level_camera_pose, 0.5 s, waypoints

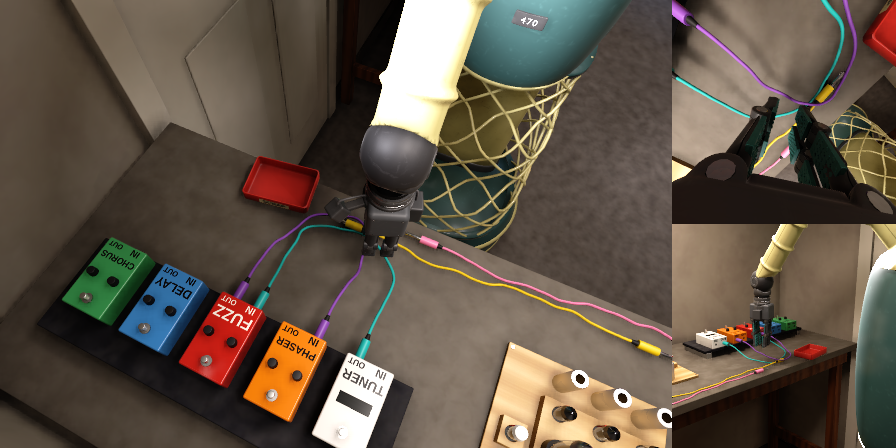R 77 624 293, 0 100 0, 7 0 100, 25. Camera 1575, 1 89 45, 100 -1 0
R519656323500600500507500600025

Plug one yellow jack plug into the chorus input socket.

R523662332500600500537500593022
